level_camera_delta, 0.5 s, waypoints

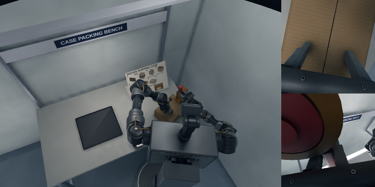R 353 1345 925, -74 -37 56, -67 31 -68, 22. L 278 1530 835, 30 90 31, 71 0 -70, 76. Base. Camera 1649, 1 83 55, 100 -2 0

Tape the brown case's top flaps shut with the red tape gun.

R487510487501500497478 L502488500498503495460 B500500500
